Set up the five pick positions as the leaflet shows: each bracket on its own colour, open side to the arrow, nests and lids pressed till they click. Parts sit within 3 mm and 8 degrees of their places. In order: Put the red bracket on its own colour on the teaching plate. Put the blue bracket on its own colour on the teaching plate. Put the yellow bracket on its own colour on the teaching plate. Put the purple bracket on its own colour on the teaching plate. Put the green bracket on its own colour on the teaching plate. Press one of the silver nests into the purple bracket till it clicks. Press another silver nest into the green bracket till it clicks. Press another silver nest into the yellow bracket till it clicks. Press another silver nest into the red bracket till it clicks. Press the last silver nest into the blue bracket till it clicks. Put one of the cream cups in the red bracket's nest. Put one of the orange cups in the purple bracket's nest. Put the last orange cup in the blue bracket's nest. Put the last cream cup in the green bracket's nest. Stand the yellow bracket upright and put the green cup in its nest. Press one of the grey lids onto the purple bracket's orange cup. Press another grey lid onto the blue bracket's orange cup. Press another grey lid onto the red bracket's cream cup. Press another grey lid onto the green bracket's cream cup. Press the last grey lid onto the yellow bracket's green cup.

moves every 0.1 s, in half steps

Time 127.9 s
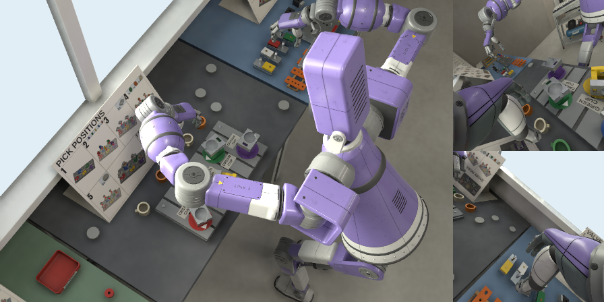C562 R556860541500600500407500537063t515508625i523586625m506586626r490540566e651812516 L471874462500600499423500436063t515493625i523414625m506415625r490459565e480813384

L498554540502450500500e500516492
L499564524502470500500e500524504
L500560508e502528504
L500550498
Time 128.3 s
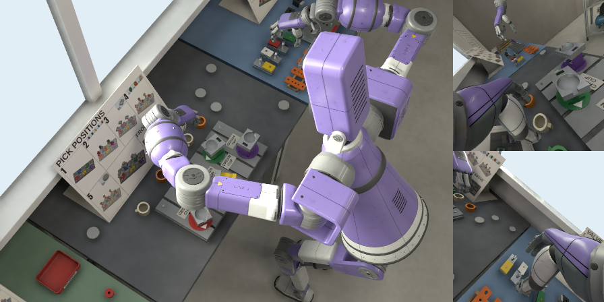C562 R556860542500600500407500537063t515508625i523586625m506586626r490540566e651812516 L471887466500600500437500423063t515493625i523414625m506415625r490459565e480818384

L500530498
L502516500
L502508502
hold
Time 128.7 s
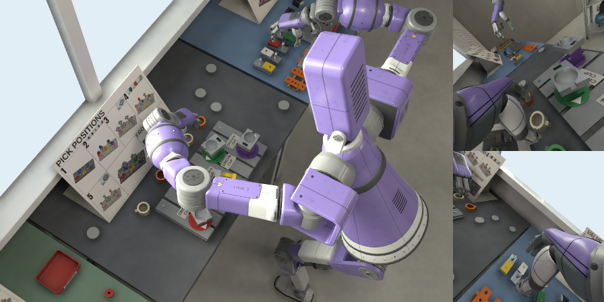C562 R556860541500600500407500537063t515508625i523586625m506586626r490540566e651812516 L471890466500600500436500423063t515493625i523414625m506415625r490459565e480821385

hold
hold
L500514500t500496500i501505500m500505500
L498528500
L498534500t500496500i500505500
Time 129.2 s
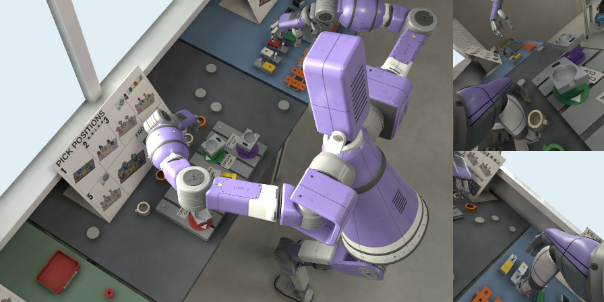C562 R556860541500600500407500537063t515508625i523586625m506586626r490540566e651812516 L471893466500600500436500423057t515490625i524418625m506418625r490459565e480823385

L498532500t500499500i500501500m500501500
L500524500t500491499i499504499m500504499r500500499
L500514500t500499500i500501500m500501500r500500501
L500506500t500495500i500503500m500503500r500501500
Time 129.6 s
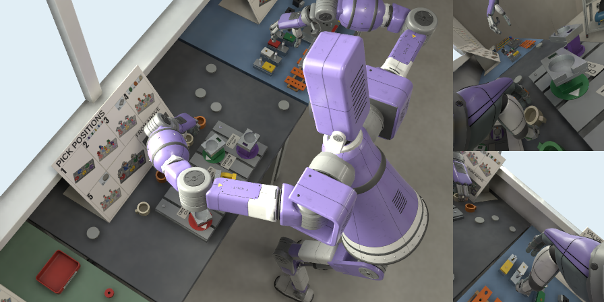C562 R556860541500600500407500537063t515508625i523586625m506586626r490540566e651812516 L470898466500600500436500423048t515484624i523421625m506421625r490459565e481826386

Lt500502500i500498500m500498500r500500501
Li500499500m500499500
hold
Lt500497500i500503500m500503500
Lt500495500i500505500m500505500
